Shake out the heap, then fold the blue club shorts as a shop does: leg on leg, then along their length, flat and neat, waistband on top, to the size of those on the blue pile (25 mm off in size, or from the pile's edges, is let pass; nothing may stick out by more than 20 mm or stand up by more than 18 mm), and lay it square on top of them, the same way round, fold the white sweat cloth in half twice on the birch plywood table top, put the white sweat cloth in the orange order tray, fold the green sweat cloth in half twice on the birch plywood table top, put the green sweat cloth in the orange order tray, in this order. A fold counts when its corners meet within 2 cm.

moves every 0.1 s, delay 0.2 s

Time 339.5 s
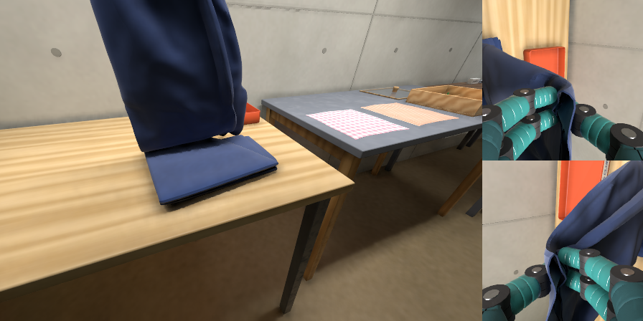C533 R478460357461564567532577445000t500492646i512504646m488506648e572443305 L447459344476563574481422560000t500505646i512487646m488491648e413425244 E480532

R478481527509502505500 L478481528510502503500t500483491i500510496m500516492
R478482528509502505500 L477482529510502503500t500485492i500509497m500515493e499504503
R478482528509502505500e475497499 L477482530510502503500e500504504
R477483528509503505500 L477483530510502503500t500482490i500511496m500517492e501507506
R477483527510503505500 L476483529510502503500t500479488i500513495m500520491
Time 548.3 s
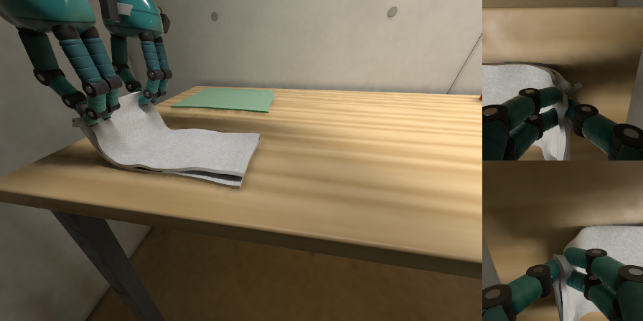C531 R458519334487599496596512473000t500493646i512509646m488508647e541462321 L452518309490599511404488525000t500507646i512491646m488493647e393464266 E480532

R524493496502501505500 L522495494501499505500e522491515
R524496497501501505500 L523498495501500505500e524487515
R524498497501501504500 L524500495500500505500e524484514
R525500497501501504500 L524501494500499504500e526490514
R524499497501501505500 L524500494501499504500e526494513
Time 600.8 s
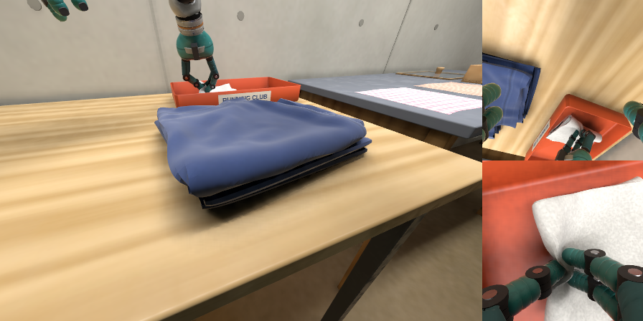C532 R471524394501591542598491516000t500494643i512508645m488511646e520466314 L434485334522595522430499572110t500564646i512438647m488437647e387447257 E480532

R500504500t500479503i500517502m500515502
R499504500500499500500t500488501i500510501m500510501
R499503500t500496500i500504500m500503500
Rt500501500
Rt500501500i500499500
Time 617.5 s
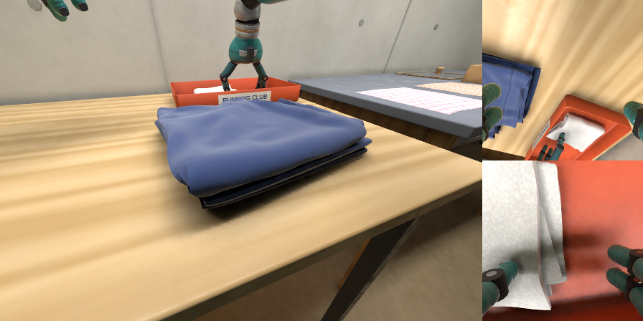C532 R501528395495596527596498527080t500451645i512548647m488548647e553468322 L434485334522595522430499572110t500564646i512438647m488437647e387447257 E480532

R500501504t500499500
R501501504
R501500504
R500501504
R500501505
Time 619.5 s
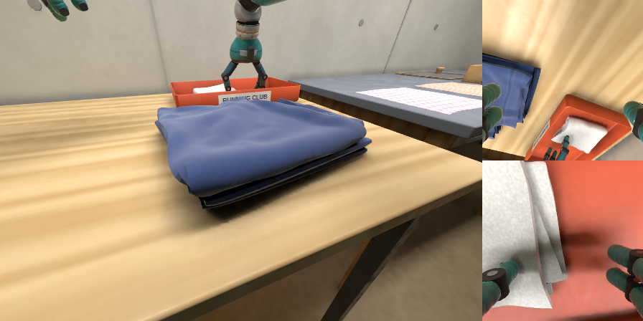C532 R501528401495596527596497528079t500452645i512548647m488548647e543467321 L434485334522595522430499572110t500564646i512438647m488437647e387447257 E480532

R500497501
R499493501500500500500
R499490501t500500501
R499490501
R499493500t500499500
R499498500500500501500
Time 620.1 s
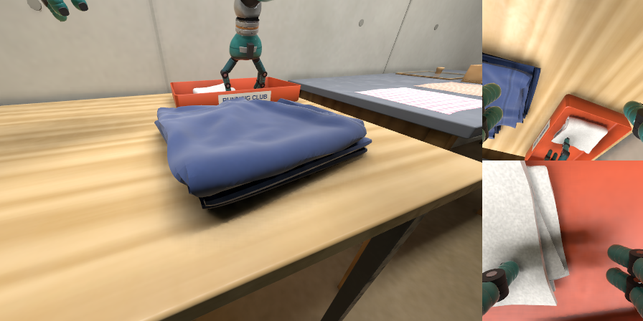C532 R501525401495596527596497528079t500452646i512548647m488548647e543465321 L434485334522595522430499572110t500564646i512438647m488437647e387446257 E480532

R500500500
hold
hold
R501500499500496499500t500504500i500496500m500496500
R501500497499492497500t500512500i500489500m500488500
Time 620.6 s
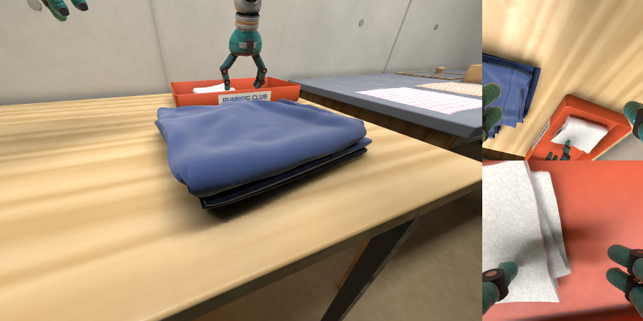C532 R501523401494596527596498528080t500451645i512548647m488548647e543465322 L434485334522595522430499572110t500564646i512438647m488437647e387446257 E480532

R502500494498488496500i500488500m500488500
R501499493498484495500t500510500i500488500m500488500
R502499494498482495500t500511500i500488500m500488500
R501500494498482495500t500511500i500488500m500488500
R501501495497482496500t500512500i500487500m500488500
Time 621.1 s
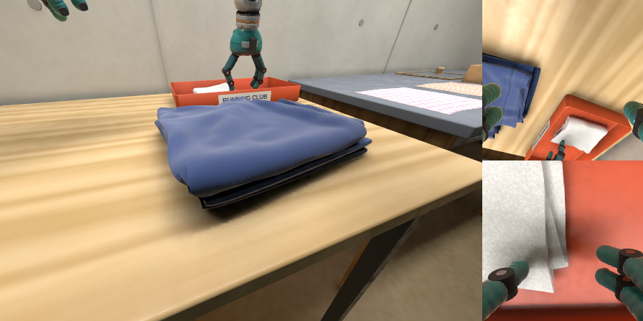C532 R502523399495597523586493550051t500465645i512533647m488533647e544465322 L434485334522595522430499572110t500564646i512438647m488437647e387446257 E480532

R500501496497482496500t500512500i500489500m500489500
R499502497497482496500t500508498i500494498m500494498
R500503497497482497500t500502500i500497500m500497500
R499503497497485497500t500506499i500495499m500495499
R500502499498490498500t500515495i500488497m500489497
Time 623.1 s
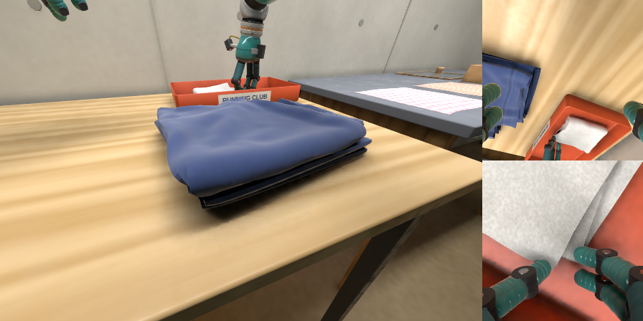C532 R501528396488599510556499583020t500481645i512518646m488518646e528465318 L434485334522595522430499572110t500564646i512438647m488437647e387447257 E480532

R500502500e511503504
R500503500e517504505
Re516503504
R500503499
R499502500500500501500e497501499
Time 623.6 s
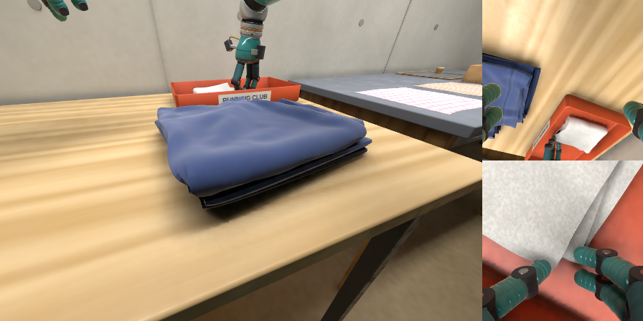C532 R501529395488599510556498583020t500481645i512518646m488518646e534466320 L434485334522595522430499572110t500564646i512438647m488437647e387447257 E480532

R499501501e492499497
Re495499498
R500502500
R500502500e496501498
R500503500
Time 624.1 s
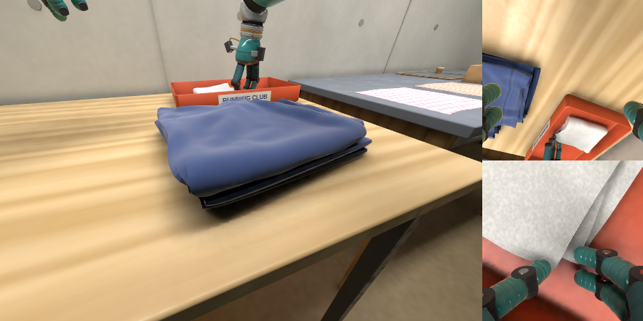C532 R501530396487599510556499583020t500481645i512518646m488518646e532466319 L434485334522595522430499572110t500564646i512438647m488437647e387447257 E480532

R500503500
R500503500t500499501
R500500500
Ri500501501
hold
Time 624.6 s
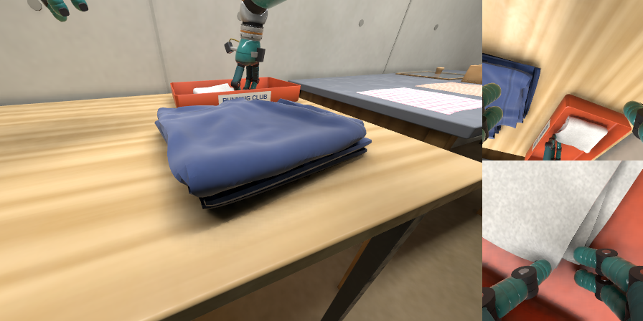C532 R501530396487599510556499583019t500481645i512518646m488518646e531466319 L434485334522595522430499572110t500564646i512438647m488437647e387447257 E480532

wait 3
Rt500505500i500495500m500496501
hold
Rt500506500i500494500m500495500
Rt500506500i500494500m500494500
Rt500506500i500494500m500494500
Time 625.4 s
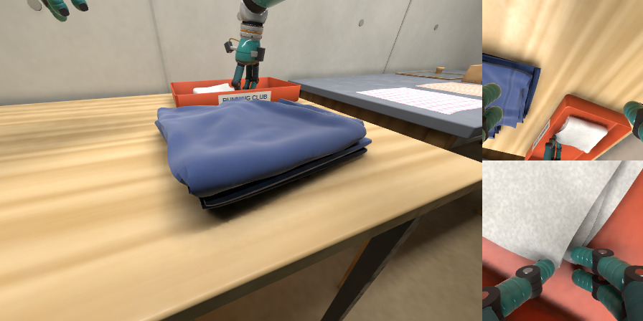C532 R501530396487599510556499583011t500486646i512514647m488514647e531466319 L434485334522595522430499572110t500564646i512438647m488437647e387447257 E480532

Rt500506500i500494500m500494500
Rt500506499i500493499m500494499
Rt500506499i500493499m500494499
Rt500506500i500493499m500495500
Rt500506500i500495499m500495500
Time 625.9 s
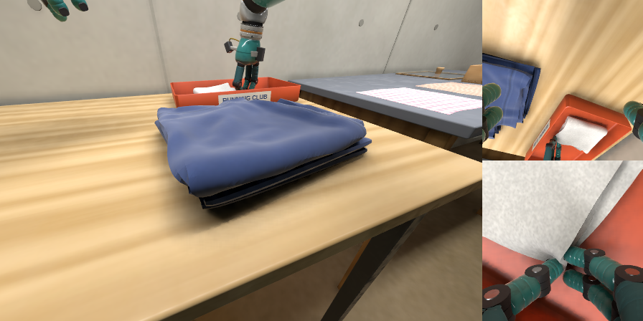C532 R501530396487599510556499583000t500492646i512508648m488506646e531466319 L434485334522595522430499572110t500564646i512438647m488437647e387447257 E480532

Rt500503499i500496498m500499500
Rt500515492i500485493m500490495
Rt500526484i500476488m500482490
R500500500t500532478i500470484m500477486
R500498500e505499502
R500497500t500528480
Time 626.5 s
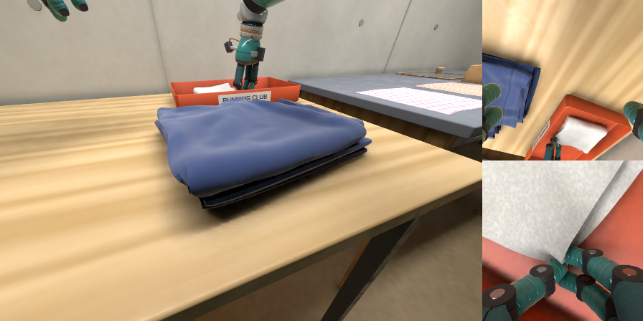C532 R501530396487599510556499583000t500497645i512507648m488500645e531466319 L434485334522595522430499572110t500564646i512438647m488437647e387447257 E480532

Rt500524483i500474485m500482489
hold
hold
hold
R500496500t500519486i500478487m500486492 L500500500
R501491500t500499497i500498496m500506500
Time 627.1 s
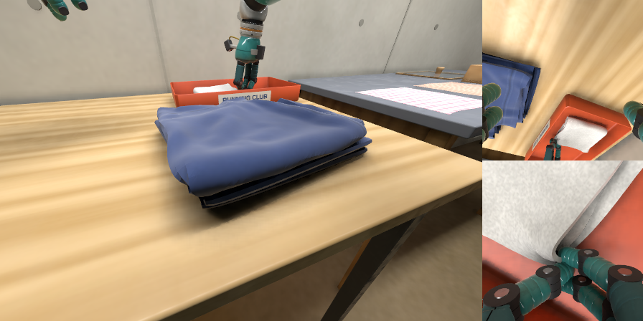C532 R501529396487599510556499583000t500502643i512504647m488497644e533466319 L434485334522595522430499572110t500564646i512438647m488437647e387446257 E480532

R502486500502502501500t500477502i500519499m500529503
R502485501503506501500t500465503i500534499m500534503
R504485502504510501500t500463504i500534500
R501486502505512501500t500475501i500520500m500522501
R503487504505514501500t500489500
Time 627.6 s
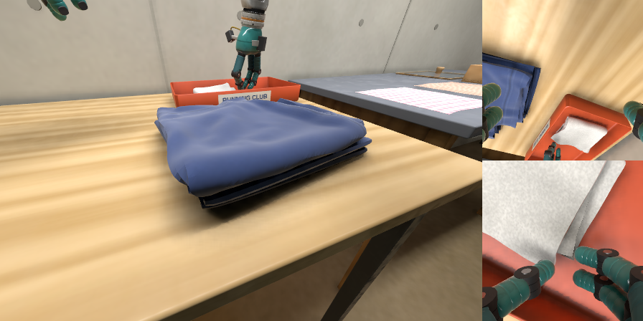C532 R502522396488598515563496578040t500472645i512531647m488526647e545462322 L434485334522595522430499572110t500564646i512438647m488437647e387446257 E480532

R504488506505514501500i500501500m500507500
R504491506504511501500
R502494504503507501500
R501497502502504500500
hold
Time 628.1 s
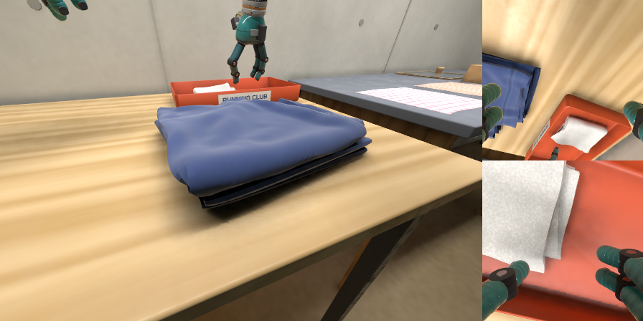C532 R504516399491596526578491561060t500461645i512538646m488538647e552459323 L434485334522595522430499572110t500564646i512438647m488437647e387446257 E480532

hold
R491499499501503501500t500504500i500496500m500496500
R480498497503506501500t500512500i500488500m500488500
R467498495505509501500i500488500m500488500
R459499494507512502500t500508499i500494500m500494499
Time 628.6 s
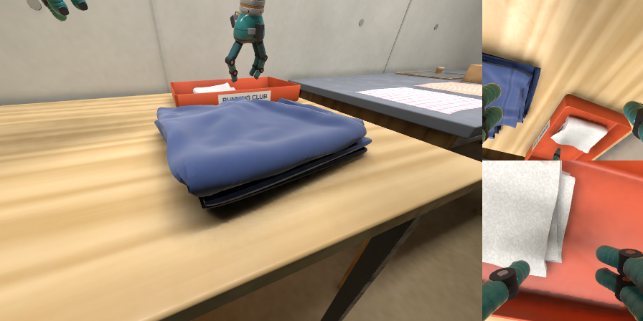C532 R500516399491595529581490557052t500465645i512534646m488534647e550458323 L434485334522595522430499572110t500564646i512438647m488437647e387446257 E480532

R456500494507514502500t500502500i500498500m500497500
R457502494507514502500t500506499i500495499m500494499
R457506495507514501500t500515496i500488497m500487497
R459510496507514501500t500503499i500497499m500497499
R466511497506511500500t500495501i500502501m500504501
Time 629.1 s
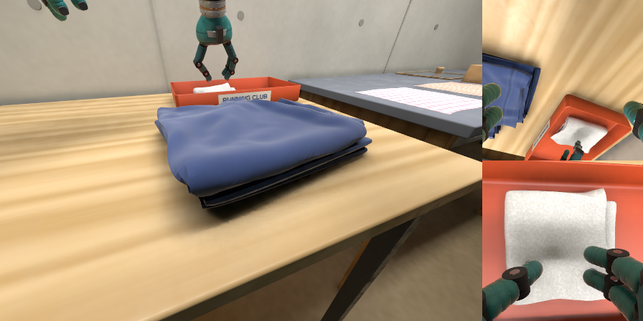C532 R477516396498591542593487534027t500478644i512523645m488522646e532459319 L434485334522595522430499572110t500564646i512438647m488437647e387446257 E480532

R476509498504508500500
R488505499m500504501
R497502499501501500500
Ri500501500
hold
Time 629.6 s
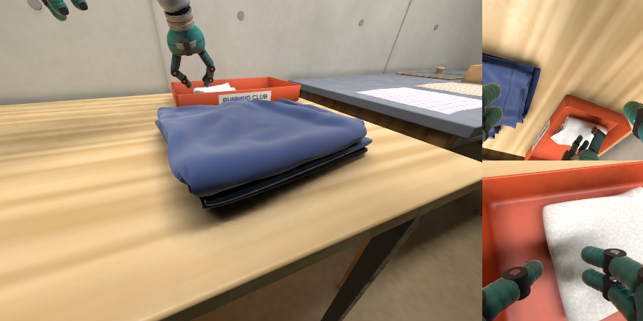C532 R466520395503588547597486521034t500474645i512525646m488525647e514463311 L434485334522595522430499572110t500564646i512438647m488437647e387446257 E480532

hold
R500504498502501499500
R502508496504502497500
R504511496505503496500
R503510496505503497500
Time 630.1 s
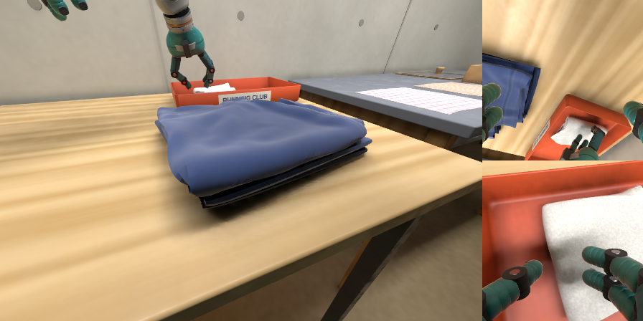C532 R467522394506587550597483519035t500474645i512525646m488525647e517464313 L434485334522595522430499572110t500564646i512438647m488437647e387446257 E480532

R502506497
R501502499
hold
hold
hold
R500502500
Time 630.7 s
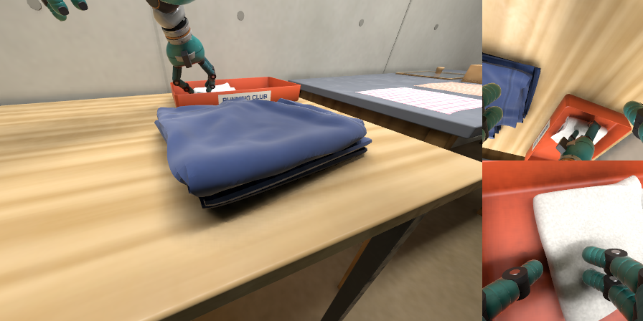C532 R468525393509584553597480515035t500474645i512525646m488525647e519465314 L434485334522595522430499572110t500564646i512438647m488437647e387446257 E480532

R501503500500500499500
R501504500
R500504500
R500504500
R501504500
R501504500
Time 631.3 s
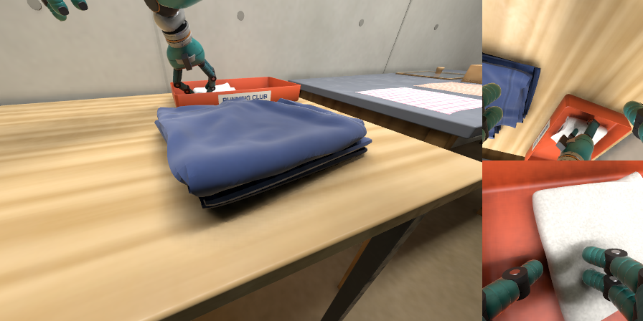C532 R468527393510584553596479516035t500474645i512525646m488525647e518466313 L434485334522595522430499572110t500564646i512438647m488437647e387446257 E480532

R500504500
R500504500
R500504500
R500500500
hold
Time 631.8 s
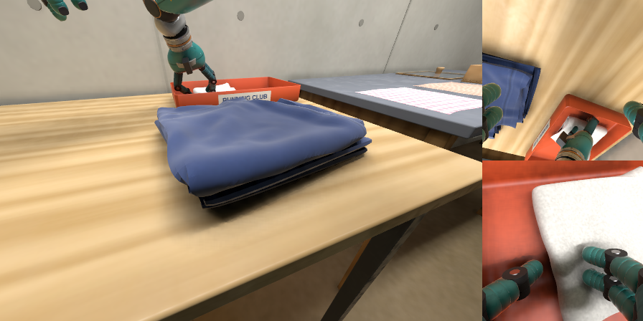C532 R468528393510584553596479515035t500474645i512525646m488525646e518467313 L434485334522595522430499572110t500564646i512438647m488437647e387446257 E480532

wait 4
Rt500501500i500498500m500498500
Rt500504500i500496500m500496500
Ri500496500
Rt500504500i500496500m500496500
Rt500504500i500496500m500495500
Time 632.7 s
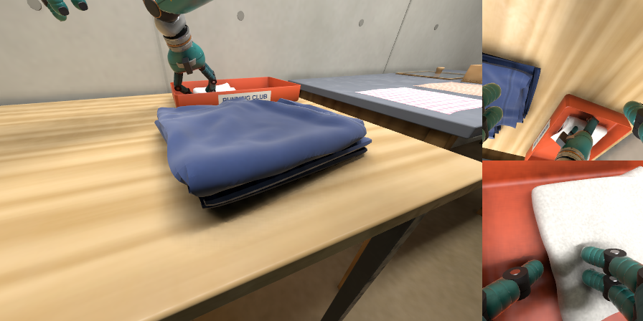C532 R468528393510584553596479515030t500476645i512522646m488524646e518467313 L434485334522595522430499572110t500564646i512438647m488437647e387446257 E480532

Ri500496500
Rt500504500i500496500m500495500
Rt500504501i500496500m500495500
Ri500496501m500495500
Rt500504500i500496500m500494499
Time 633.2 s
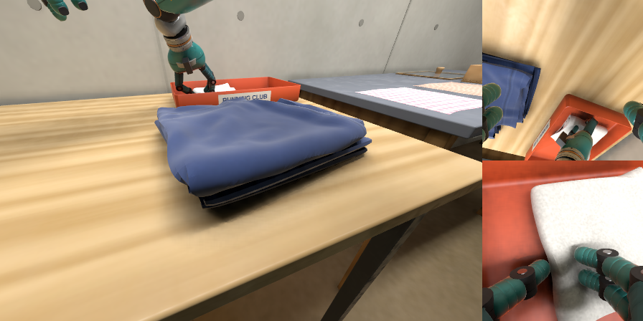C532 R468528393510584553596479515021t500481645i512517646m488521647e518467313 L434485334522595522430499572110t500564646i512438647m488437647e387446257 E480532

Rt500505500i500495500m500494500
Rt500506500i500494500m500494500
Rt500505500i500495500m500494500
Rt500506500i500494500m500493499
Rt500506500i500494500m500492499
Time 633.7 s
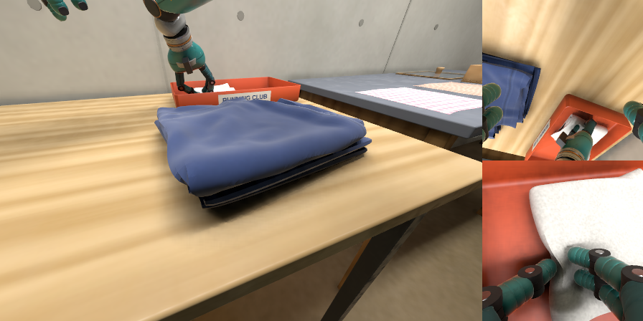C532 R468528393510584553596479515009t500488646i512511647m488517648e518467313 L434485334522595522430499572110t500564646i512438647m488437647e387446257 E480532

Rt500506500i500494500m500497499
R499501500t500508499i500493499
Rt500507497i500494497m500494498
Rt500519490i500484492m500483494
Rt500529482i500476487m500474489
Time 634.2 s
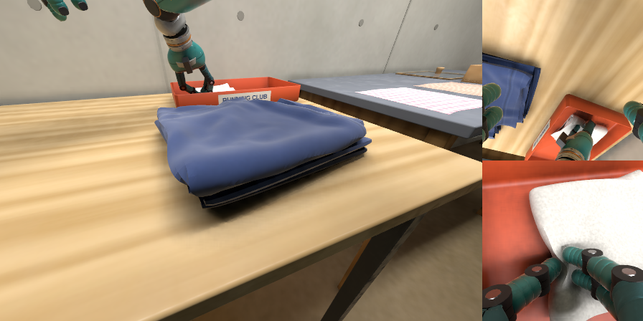C532 R468527393510584554596479515004t500491648i512508649m488516648e518466313 L434485334522595522430499572110t500564646i512438647m488437647e387446257 E480532

Rt500532478i500472484m500472486
Rm500474487
R500499500
R502494500499500501500
R505488500498499502500
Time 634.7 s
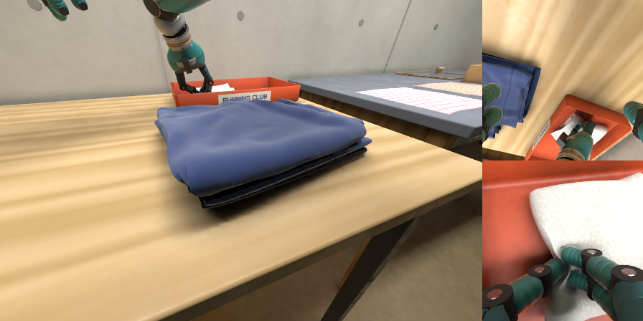C532 R468527393510584553596479516000t500494646i512506647m488511647e518466313 L434485334522595522430499572110t500564646i512438647m488437647e387446257 E480532

R508481501497499502500
R510476501497499503500
R512473501496498504500
R515471502496498504500
R518471502496498504500
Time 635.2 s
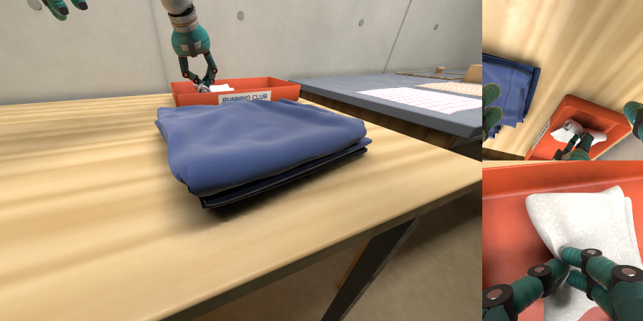C532 R472517393505587549597484519000t500494646i512506647m488510646e528459318 L434485334522595522430499572110t500564646i512438647m488437647e387446257 E480532

R519473502495497504500
R518473502495497504500
R515473500495498504500
R510473497495498503500
R506473494495498502500
